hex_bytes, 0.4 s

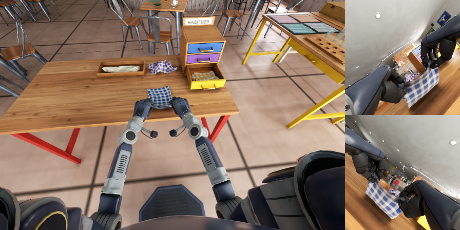R 2 555 463, -32 67 67, -28 -74 61, 0, tips 17 47 121, 23 59 126, 5 59 126, -13 52 122, -27 54 109. L -116 551 454, 19 67 72, -17 75 -64, 0, tips 16 -43 122, 19 -56 126, 4 -52 124, -12 -48 121, -27 -49 110. Base. Head -6 54. Camera 662, 0 81 58, 100 0 0

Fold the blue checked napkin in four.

7D4A416CB8197FA7E5FFF8008008008008008008008008008008008008008008007BD5DC6D27E58047FBFFF800800800800800800800800800800800800800800800800800800800800
